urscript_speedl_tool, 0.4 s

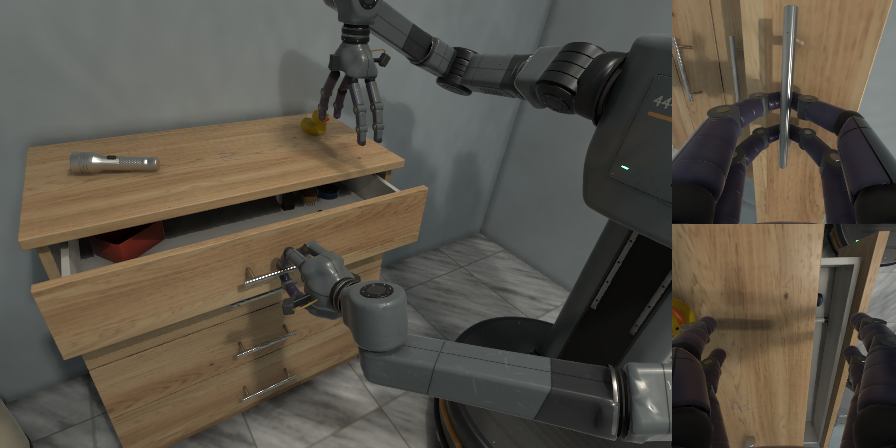R 48 302 897, 0 100 0, 52 0 -86, 151, tips 22 -87 176, 22 87 176, -22 87 176, -22 -87 176. L -56 498 603, -53 34 77, -20 -94 28, 0, tips 22 9 175, 22 -4 174, -22 -5 174, -22 7 175. Camera 539, 3 54 84, 100 -6 0

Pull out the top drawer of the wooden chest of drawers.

speedl(in_tool([0.001, -0.001, 0.000, 0.00, 0.00, 0.00]), a=5) # right
rq_move(0) # right
set_thumb([0.000, 0.000, 0.000]) # right
set_index([0.000, 0.000, 0.000]) # right
set_middle([0.000, 0.000, 0.000]) # right
set_ring([0.000, 0.000, 0.000]) # right
speedl(in_tool([0.011, -0.064, -0.177, 0.00, 0.00, 0.00]), a=5) # left
rq_move(255) # left
set_thumb([0.000, -0.003, -0.001]) # left
set_index([0.000, 0.000, 0.000]) # left
set_middle([0.000, 0.000, 0.000]) # left
set_ring([0.000, 0.000, 0.000]) # left
